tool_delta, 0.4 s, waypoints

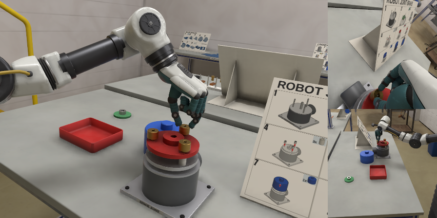R 67 224 557, 0 100 1, 98 1 -22, 6, tips 15 31 123, 16 61 125, 6 44 66, -10 42 59, -21 40 53. Base. Camera 387, 3 33 94, 100 -8 0

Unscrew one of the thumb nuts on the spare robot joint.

R500499507500500500494t500504499i501494499m500500500r500500500l500500500 B500500500
